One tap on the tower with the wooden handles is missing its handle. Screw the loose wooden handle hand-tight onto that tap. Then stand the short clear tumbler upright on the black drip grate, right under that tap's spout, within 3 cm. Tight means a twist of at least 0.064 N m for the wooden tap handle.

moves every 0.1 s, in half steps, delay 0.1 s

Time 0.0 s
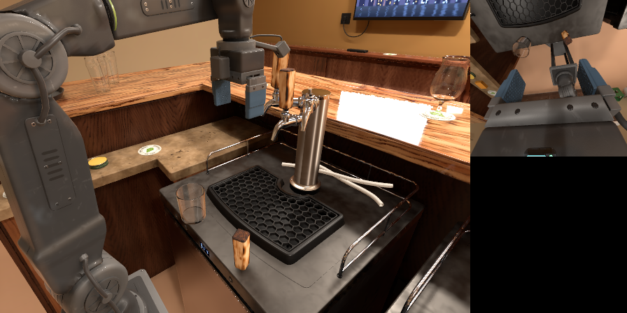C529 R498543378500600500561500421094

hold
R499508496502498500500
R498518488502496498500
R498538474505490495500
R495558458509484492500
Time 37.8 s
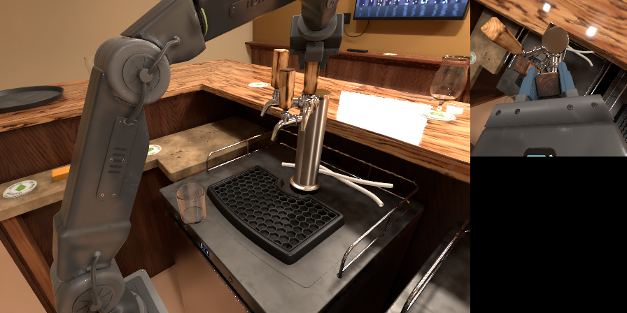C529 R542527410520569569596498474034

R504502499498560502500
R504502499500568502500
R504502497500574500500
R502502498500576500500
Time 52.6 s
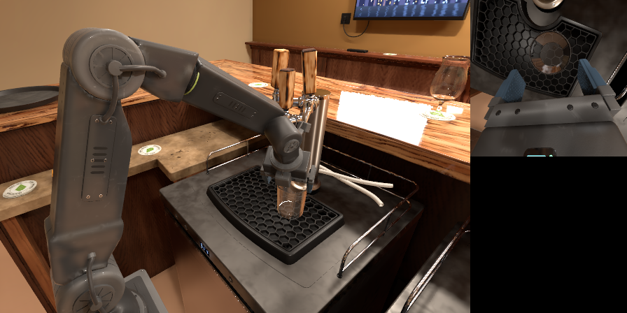C529 R528594387519587546593500462094

R477480469
R490490485
hold
R500502500
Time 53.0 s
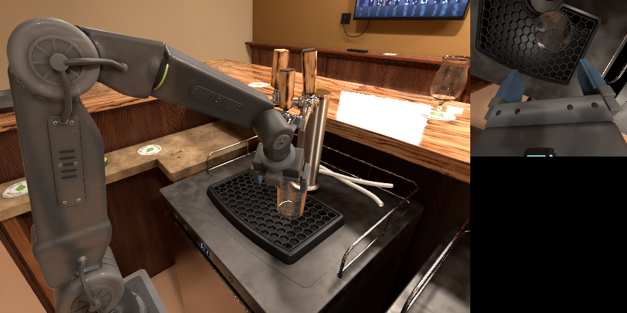C529 R523589380519587546593500462094

hold
hold
hold
hold
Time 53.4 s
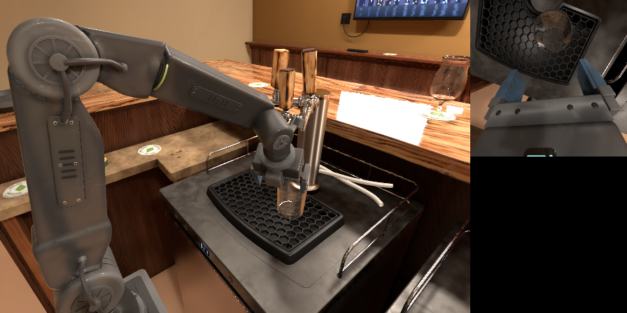C529 R523589380519587546593500462094

hold
hold
hold
hold
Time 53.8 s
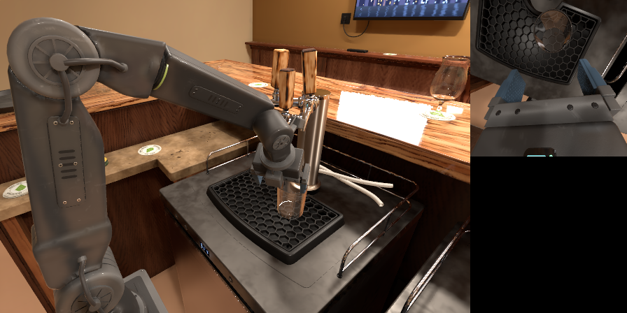C529 R523589380519587546593500462094

hold
hold
hold
hold
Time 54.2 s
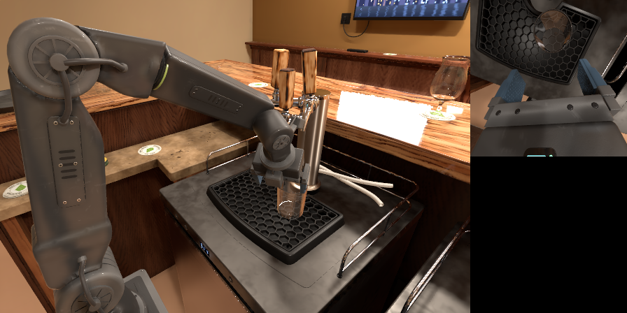C529 R523589380519587546593500462094

hold
hold
hold
hold
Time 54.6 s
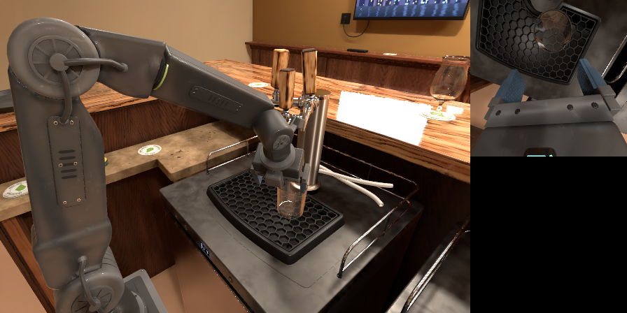C529 R523589380519587546593500462094

done
